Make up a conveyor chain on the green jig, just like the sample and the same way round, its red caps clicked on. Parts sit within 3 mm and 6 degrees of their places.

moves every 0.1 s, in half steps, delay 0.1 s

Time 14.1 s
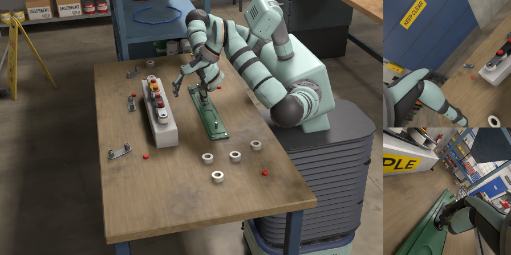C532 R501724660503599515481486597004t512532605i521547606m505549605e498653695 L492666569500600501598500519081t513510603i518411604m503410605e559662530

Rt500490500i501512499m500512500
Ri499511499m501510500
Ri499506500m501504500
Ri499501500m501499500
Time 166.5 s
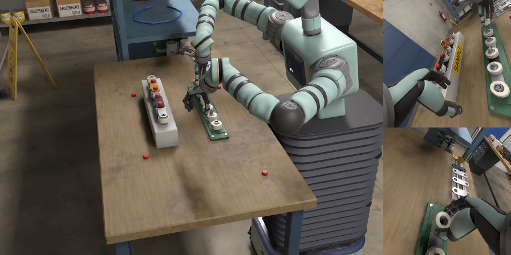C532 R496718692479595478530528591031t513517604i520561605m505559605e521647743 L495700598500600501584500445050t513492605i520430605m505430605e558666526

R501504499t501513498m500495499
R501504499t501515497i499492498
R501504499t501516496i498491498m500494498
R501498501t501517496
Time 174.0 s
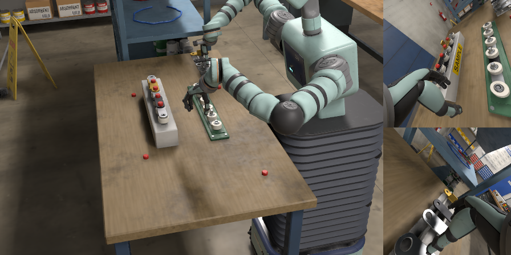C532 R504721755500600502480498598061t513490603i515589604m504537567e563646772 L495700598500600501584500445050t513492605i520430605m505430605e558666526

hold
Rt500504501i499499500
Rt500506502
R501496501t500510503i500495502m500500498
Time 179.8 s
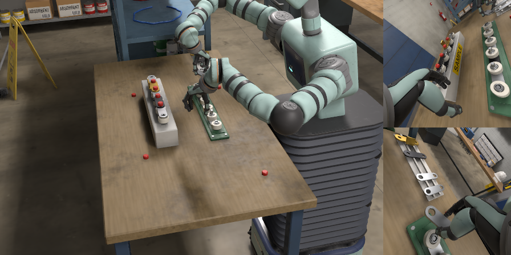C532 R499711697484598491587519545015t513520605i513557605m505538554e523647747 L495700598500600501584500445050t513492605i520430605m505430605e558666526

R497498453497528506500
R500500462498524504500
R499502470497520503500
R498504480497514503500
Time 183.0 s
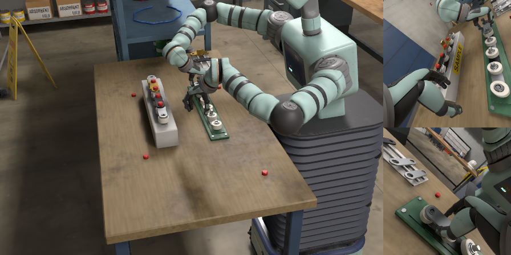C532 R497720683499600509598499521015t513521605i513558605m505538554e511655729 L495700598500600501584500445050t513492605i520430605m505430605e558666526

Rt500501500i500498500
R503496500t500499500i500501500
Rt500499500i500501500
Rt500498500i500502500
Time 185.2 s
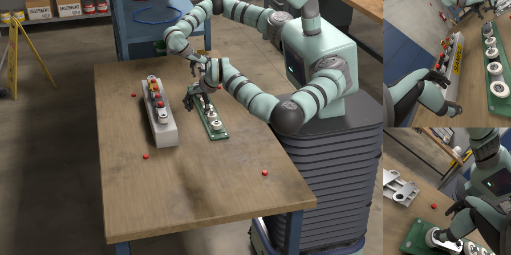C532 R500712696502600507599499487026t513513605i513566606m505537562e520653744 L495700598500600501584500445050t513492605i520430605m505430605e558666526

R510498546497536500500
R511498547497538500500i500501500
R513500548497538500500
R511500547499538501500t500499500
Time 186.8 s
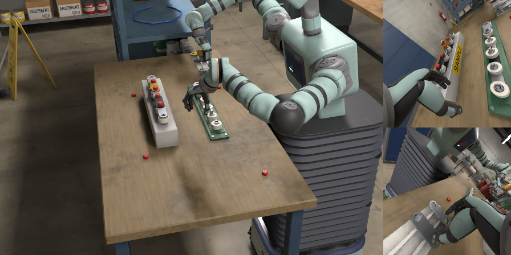C532 R507717736500600498530498405030t513510605i512569606m505537562e561645771 L495700598500600501584500445050t513492605i520430605m505430605e558666526

R507512516500514500500
R504510507501508501500
hold
R504498499
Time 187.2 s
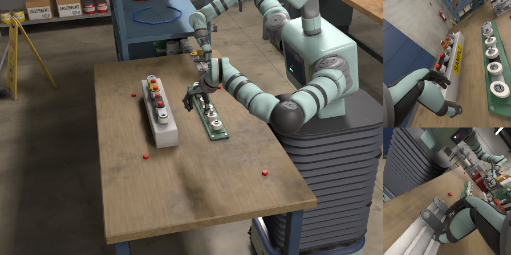C532 R508720739500600498520498402030t513510605i512569606m505537562e564644771 L495700598500600501584500445050t513492605i520430605m505430605e558666526

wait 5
R503496497
hold
hold
hold
R503502500t500501500i500499500
R506508500t500505499i500495499m500500499
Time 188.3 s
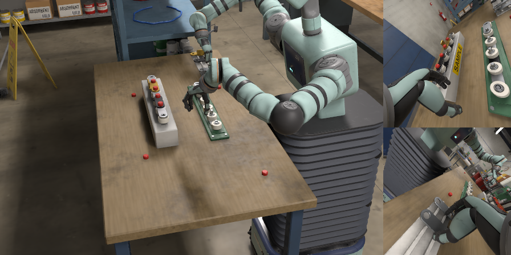C532 R508720739500600498520498402030t513510605i512569606m505537562e564644771 L495700598500600501584500445050t513492605i520430605m505430605e558666526

R506516500t500502500i500498500m500500501
R503522500t500503500i500498500m500500501
R501518499t500507500i501494500m500500499
R501512499t500501500i500498500m500500499
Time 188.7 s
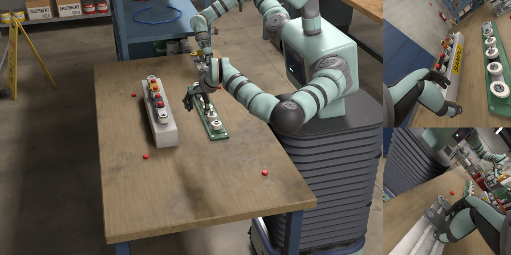C532 R508724740500600498520498402026t513513604i512566605m505536563e563645771 L495700598500600501584500445050t513492605i520430605m505430605e558666526

Ri500501500m499500500
Rm500500501
hold
hold
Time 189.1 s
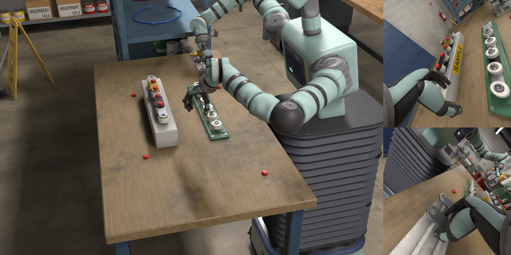C532 R508726740500600498520498402024t513514604i513565605m505536562e562645771 L495700598500600501584500445050t513492605i520430605m505430605e558666526

R503498497t500503500i500497500
Rt500505500i500495500
Rt500505500i500495500
Rt500505500i500495500
Rt500504500i500495500
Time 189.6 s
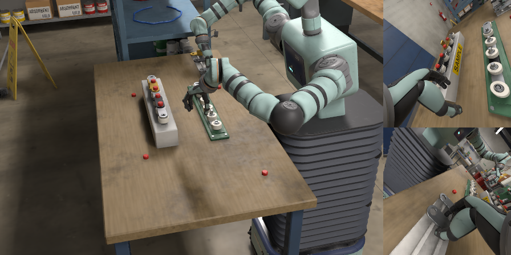C532 R508727739500600498520498402019t513518604i513561605m505537562e562646771 L495700598500600501584500445050t513492605i520430605m505430605e558666526

Rt500504500i500495500
Rt500501500i500498500
Rt500505499i501494499m500500498
Rt500506498i501493498m500500497
Rt501509498i501491498
Rm500500497
R501492499500498500500m500500497
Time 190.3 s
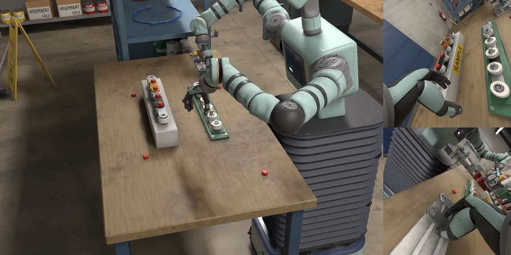C532 R508727739500600498520498402014t513520604i513557605m505537560e562646771 L495700598500600501584500445050t513492605i520430605m505430605e558666526

R502474490500494500500
R501458480501490501500m500500497
R500458459504480502500
R499466438506468500500
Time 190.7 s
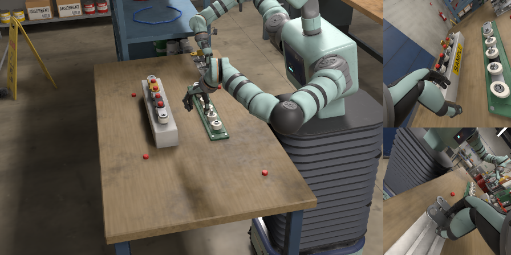C532 R508722738499600498524498403014t513520604i513557606m505537557e563645771 L495700598500600501584500445050t513492605i520430605m505430605e558666526

R496474429506464500500m500501498
R494480426506464503500
R497484426504464504500
R499484426503464503500
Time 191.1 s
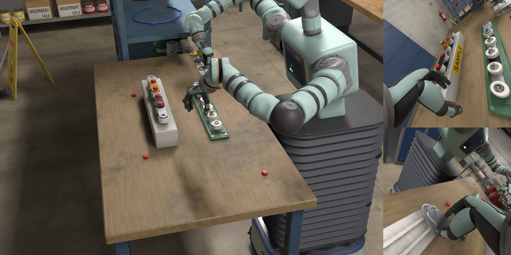C532 R507717723498600502548503412015t513520604i513557606m506537554e556647770 L495700598500600501584500445050t513492605i520430605m505430605e558666526

R499484426503464503500e438514476
R499484429504464504500
R499486429504464504500
R501488428504466504500
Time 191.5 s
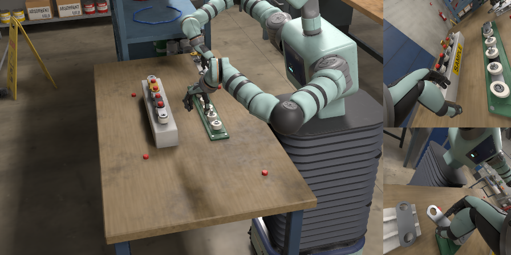C532 R507714708494600504570507429015t513520604i513557606m506538554e544650765 L495700598500600501584500445050t513492605i520430605m505430605e558666526

R501488428503466506500
R499488429503464506500
R499488429503464506500
R498488428501464507500
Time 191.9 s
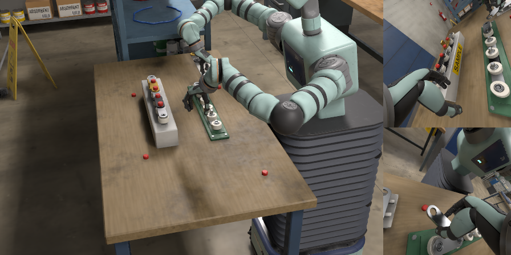C532 R506712692490599505586512451015t513520604i513557606m506538554e530653756 L495700598500600501584500445050t513492605i520430605m505430605e558666526

R498492428501464507500
R501496428501466507500
R501494428500466506500
R499492432500464506500
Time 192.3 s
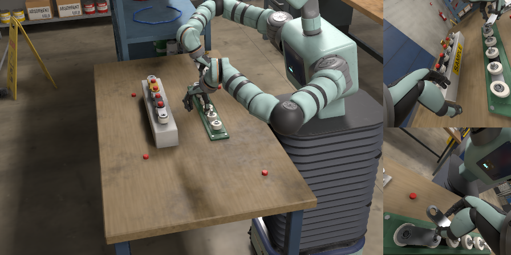C532 R505711677483599503596517476015t513520604i513557606m506538554e518654742 L495700598500600501584500445050t513492605i520430605m505430605e558666526

R498494436500466506500
R499498441500470506500
R499500449500474506500
R498500458500478506500
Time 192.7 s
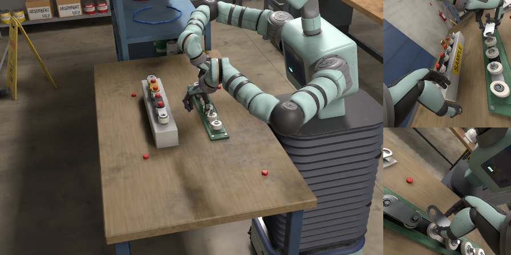C532 R505711662480598499598520501015t513520604i513558606m506538554e510654727 L495700598500600501584500445050t513492605i520430605m505430605e558666526

R501502466498482504500
R504504475497486503500
R502506484499492501500
R500504492500496503500t500508499
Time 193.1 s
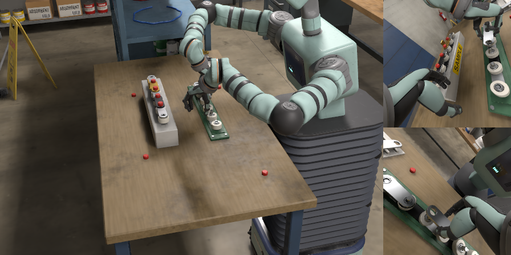C532 R504712654478597495596523515015t513520604i513558606m506538554e508654718 L495700598500600501584500445050t513492605i520430605m505430605e558666526

hold
hold
hold
hold
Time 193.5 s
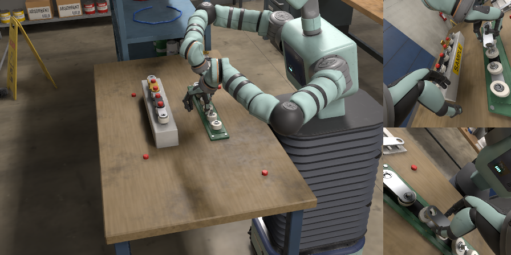C532 R504713653476597495596524517015t513520605i513558606m506538554e507654717 L495700598500600501584500445050t513492605i520430605m505430605e558666526

R501498501
R503500503
R501500504
hold
hold
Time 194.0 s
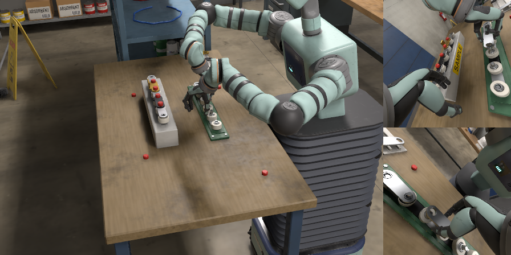C532 R504713653476597495596524517015t513520605i513558606m506538554e507654717 L495700598500600501584500445050t513492605i520430605m505430605e558666526

hold
R506504500501498504500
R510510499500496508500
R508516500
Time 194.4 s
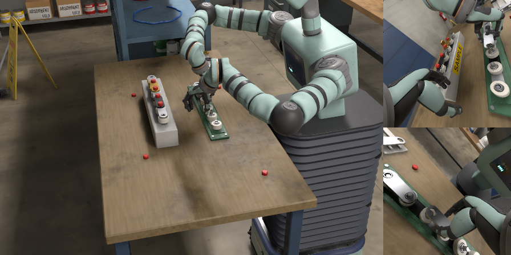C532 R504715653475597495595526518015t513520605i513558606m506538554e507654717 L495700598500600501584500445050t513492605i520430605m505430605e558666526

R504520502
R503516500
R503508500
hold
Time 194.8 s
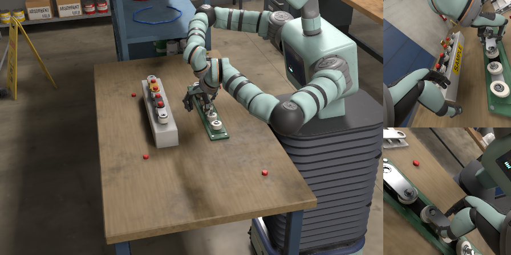C532 R505719653473596494594528519015t513520605i513557606m506538554e507656717 L495700598500600501584500445050t513492605i520430605m505430605e558666526

R501500501
R499500501
R497500500
R499498499501500499500
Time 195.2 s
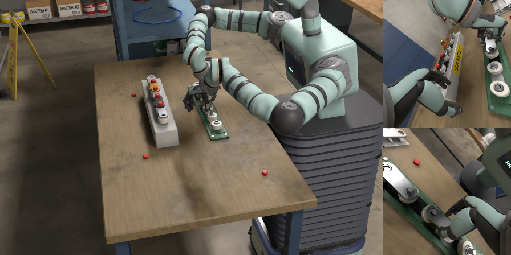C532 R504719653473596494594527519015t513520605i513557606m506538554e507657717 L495700598500600501584500445050t513492605i520430605m505430605e558666526

R497498500500500494500
R497498500502500484500
R497498500505500476500
R497498500505500470500
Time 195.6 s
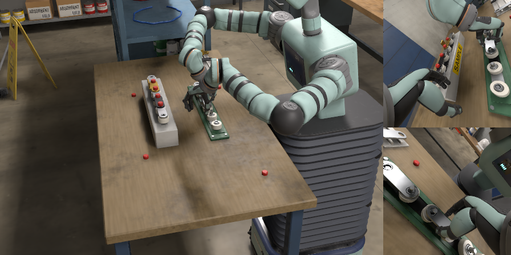C532 R504720653482598496596519519015t513520605i513558606m506538554e507658715 L495700598500600501584500445050t513492605i520430605m505430605e558666526

R500500500504500472500
R503500500503500483500
R503498500
hold
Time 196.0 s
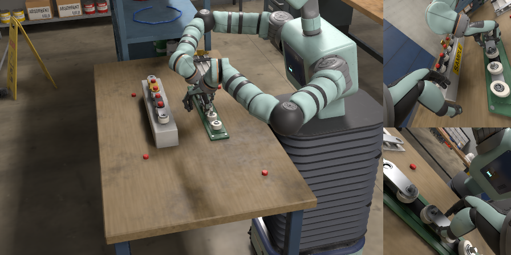C532 R504720652498600499598502519015t513520605i513557606m506538554e506659711 L495700598500600501584500445050t513492605i520430605m505430605e558666526

hold
Rt500506499i501494499
Rt500502500i500498500
Rt500499500i500501500
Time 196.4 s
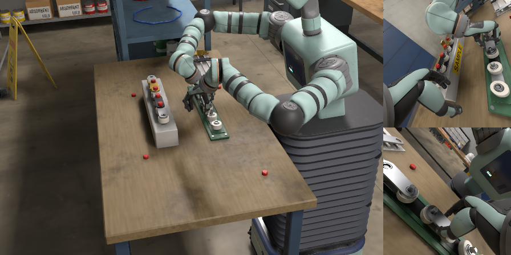C532 R504720652498600499598502519015t513520605i513558606m506538554e506659710 L495700598500600501584500445050t513492605i520430605m505430605e558666526

Rt500499500i500501500
Rt500498500i500502500
Rt500498500i500502500
Rt500495500i500505500m500500501
Rt500494499i500506499m500499504
Rt500496499m500500505
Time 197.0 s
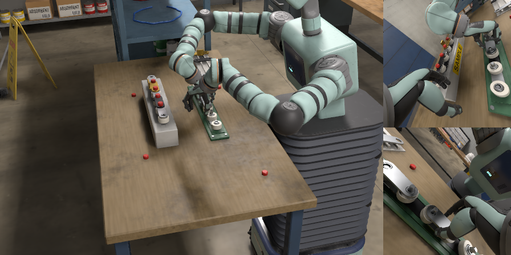C532 R504720652498600499598502519020t513517605i513561606m506538554e506659710 L495700598500600501584500445050t513492605i520430605m505430605e558666526

Ri500502500m500500505
Rm500500505
hold
hold
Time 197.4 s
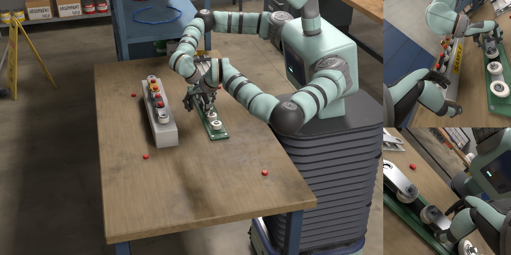C532 R504720652498600499598502519026t513513604i513566605m506537560e506659710 L495700598500600501584500445050t513492605i520430605m505430605e558666526

L520502484500502500500t500499500i500501500
L541506464500506500500t500498500i500501500
R503496500 L557510446500508500500m500501500
R503490500 L566510435500510500500t500498500i500502500m500502500
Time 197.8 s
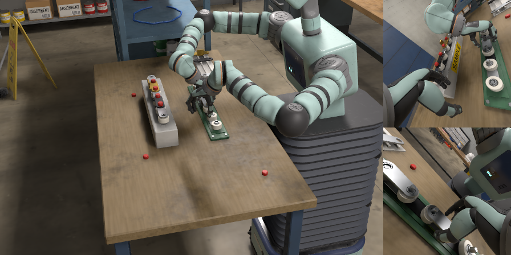C532 R504720653498600499598502519026t513513604i513565606m505537562e506659710 L499701594500600501583501444049t513491604i520430605m505430605e563666522

R503470506500504500500 L571514433500510500500t500495500i500502500
R504454516500510500500 L574516433499510499500t500498500i500502500m500502500
R506458536500522500500i500501500 L573516434499512499500t500497500i500502500m500502500
R507470554499532499500 L573516434499512499500t500492499i500505500m500505499
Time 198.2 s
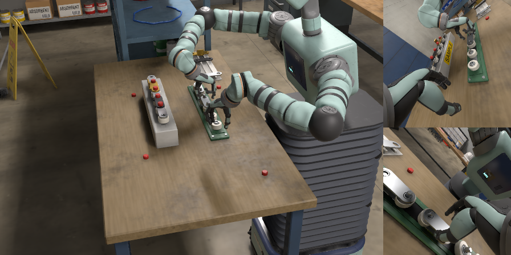C532 R504715654498600499599502516026t513513604i513565606m505537562e506657713 L514705580499600501578501438044t513488605i520432605m505432605e584662513

R507482562500536497500 L573514431500510497500t500499500i500501500m500501500
R507490565500538497500t500499501 L571514430500510497500t500495500i500503500m500503500
R508494564500538497500 L571516430500512497500t500502500i500501500m500501500
R509498565500538497500t500499500i500501500 L570518431499512499500
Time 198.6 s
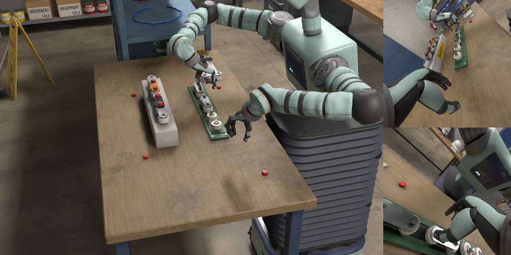C532 R505710666498600500599502489027t513513604i513566606m505537562e511656730 L530708565500600502573501431037t513484604i520435605m505434605e608648513

R511498564500538500500 L561516437499508499500
R511498564500536500500e548490565 L552516448500506500500t500501500m500501500
R509500563500536497500 L538514464500506500500
R509500563500538497500t500499500 L523512478
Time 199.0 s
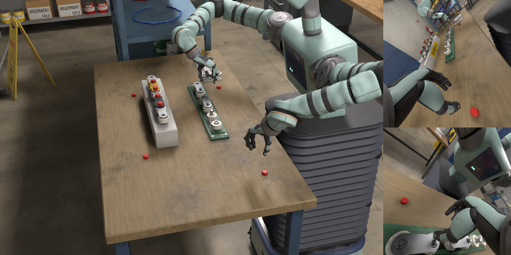C532 R507710680498600500592501461028t512512604i513567606m505537562e521655747 L543713552500600502568501427037t513485604i520436605m505436605e621633520

R509500563499538499500 L513506488
R509504563499538499500i500501500
R509504563499536499500
R508504561500536500500t500499500
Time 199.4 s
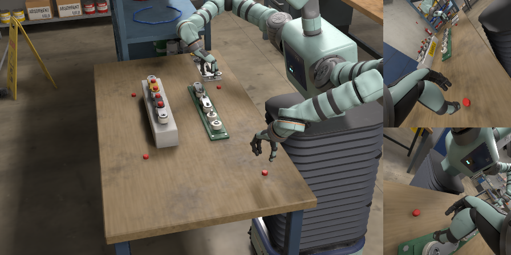C532 R508711693500600499577499436028t512511604i513567606m505537562e534653759 L546715549500600502567501426037t513485604i520436605m505437605e623632521

R508506561501538499500
R508508561500538497500i500501500
R508510561499538499500
R508512561500536500500
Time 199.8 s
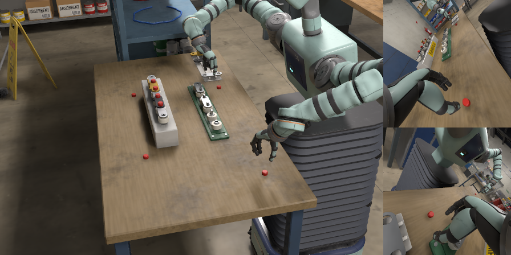C532 R510713707501600499556499417029t512510604i513568606m505537562e548650767 L546715549500600501567501426037t513485604i520436605m505437605e623632521

R510512560500534500500
R508514555500532500500
R506514544500528500500
R503514533500522500500t500499500
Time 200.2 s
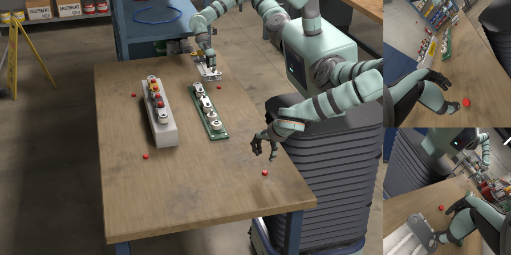C532 R511717720500600498532498405030t512510604i513569606m505537562e560645771 L546715549500600501567501426037t513485604i520436605m505437605e623633521

R504512521500512500500
R505510511500506500500
R504504504
R501498501501502501500
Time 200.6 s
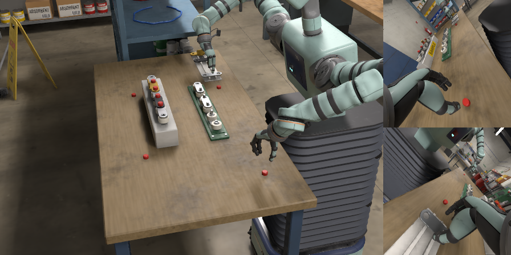C532 R511720725500600497521497402031t512510604i513569606m505537562e563644771 L546715549500600501567501426037t513485604i520436605m505437605e623633521

hold
hold
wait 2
R501498499
R503496497
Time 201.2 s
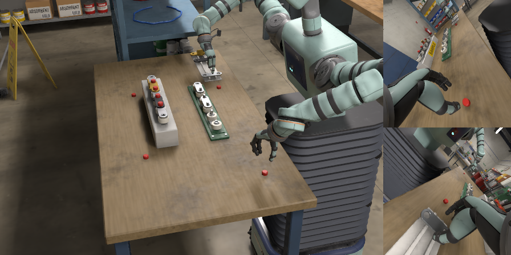C532 R511720725500600498520498402031t512510604i513569606m505537562e563644771 L546715549500600501567501426037t513485604i520436605m505437605e623633521

hold
hold
hold
R501504501t500502500i500499500
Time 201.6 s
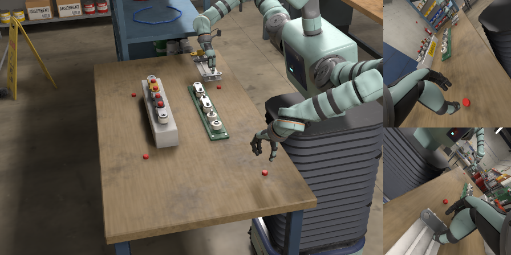C532 R511720725500600498520498402031t512510604i513569606m505537562e563644771 L546715549500600501567501426037t513485604i520436605m505437605e623633521

R504512502500498500500t501506500i501495500m500500499
R504518502t500502500i500498500m500500501
R503522500t500503500i500497500m500499500
R501520499t500501500i500499500m500500501
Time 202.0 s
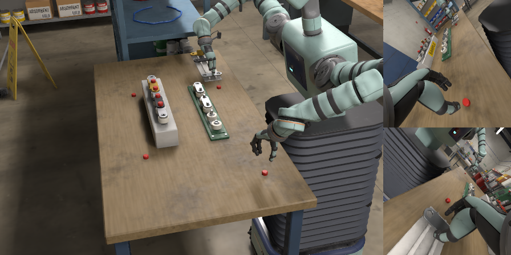C532 R511723725500600498521498402026t513513605i513566606m505537562e562645771 L546715549500600501567501426037t513485604i520436605m505437605e623633521

R503512500
R503504500
R503500500
hold
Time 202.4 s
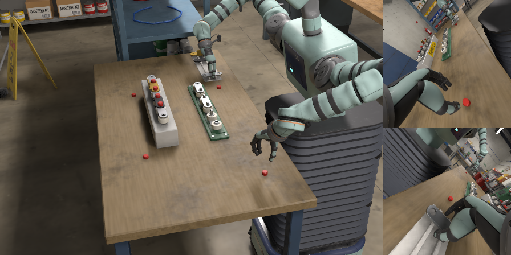C532 R512726725500600498521498402025t513514605i513565606m505537563e561646771 L546715549500600501567501426037t513485604i520436605m505437605e623633521

hold
Rt500503500i500497500
Rt500505500i500495500
Ri500494500
Rt500504500i500494500
Rt500504500i500494500
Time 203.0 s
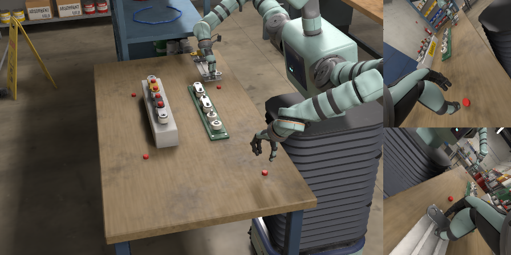C532 R512726725500600498521498402018t513518605i513560606m506537563e561646771 L546715549500600501567501426037t513485604i520436605m505437605e623633521

Rt500504500i500499500
Rt500502499i500496499
Rt500506499i501492498m500500498
Rm500500497
Rt501507499i501492498
Rm500500497
hold
Rt500508498m500500497
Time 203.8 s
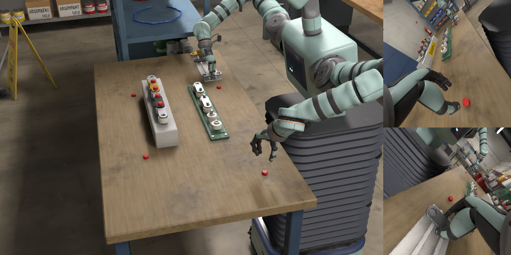C532 R512726725500600498521498402015t513519605i513556605m506537559e561646771 L546715549500600501567501426037t513485604i520436605m505437605e623633521

R501494499
R502474490500496500500
R501452477501488501500t501507499m500500497
R500450450504478502500
R501460428504468502500
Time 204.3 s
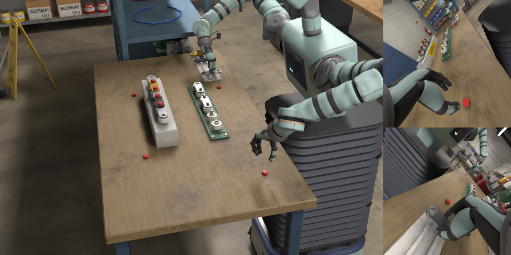C532 R511721722499600498525499403015t513519604i513556605m506537556e561645771 L546715549500600501567501426037t513485604i520436605m505437605e623633521

R498468416504464502500
R498474414504462502500
R500480415506462503500e424520472
R501482414504462504500e420514462
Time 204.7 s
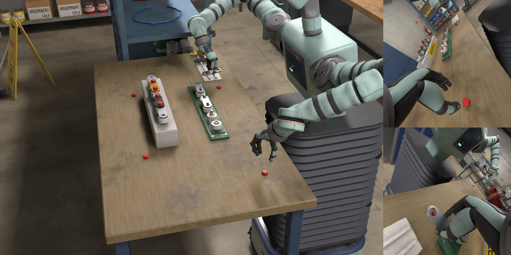C532 R511715705498600502549503413015t513519605i513556605m506537554e550649768 L546715549500600501567501426037t513485604i520436605m505437605e623633521

R501484414504462504500e416520455
R501486414504464504500e417522447
R501488414503464503500e421516440
R501492414501462504500e423516430
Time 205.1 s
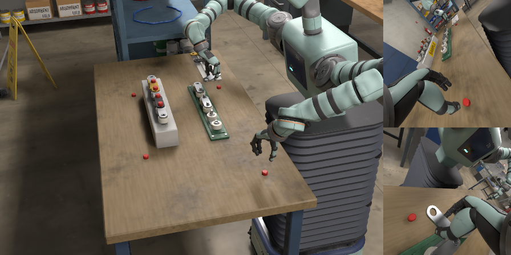C532 R511712687494600505572508431015t513519605i513556605m506537554e533653758 L546715549500600501567501426037t513485604i520436605m505437605e623632521

R501492414503462506500e427508420
R502494415503464506500
R500494418501464507500
R500494418501462507500
